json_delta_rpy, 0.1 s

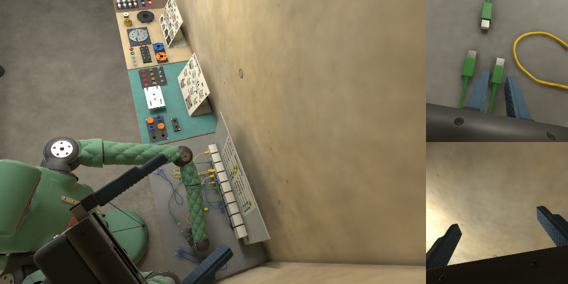R 635 -126 2211, 77 64 0, 59 -72 -36, 110. L 652 -12 880, -30 40 -87, 80 60 0, 24. Base. Camera 636 -172 2463, 9 45 -89, 100 -1 10

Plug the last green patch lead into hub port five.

{"right": {"position": {"x": 0.0, "y": 0.4, "z": 0.0}}, "left": {"position": {"x": -1.0, "y": 1.2, "z": -3.1}}}
